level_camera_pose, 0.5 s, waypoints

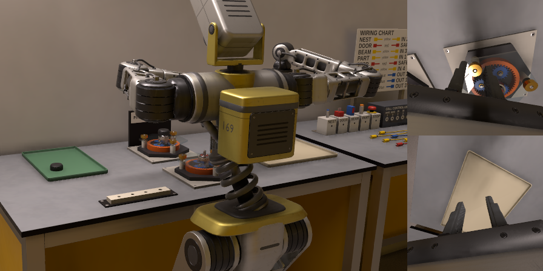R 274 387 1859, 0 100 0, -94 0 34, 40. L 54 490 1729, 0 100 0, 14 0 -99, 32. Base. Camera 1409, 1 25 97, 100 -4 0
R569597715500600500406500534040 L514622682500600500514500401032 B500500500

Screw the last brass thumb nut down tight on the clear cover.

R568597715 L514622682500600500514500401000
